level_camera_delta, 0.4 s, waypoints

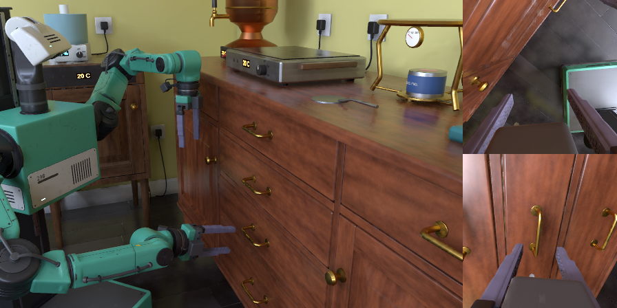R -11 571 994, 80 26 54, -24 97 -11, 49. L -126 369 1241, 0 100 0, -39 0 -92, 80. Camera 1077, 0 32 95, 100 0 0

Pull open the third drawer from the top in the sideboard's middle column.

R502502501502502499500 L500500500500500500500
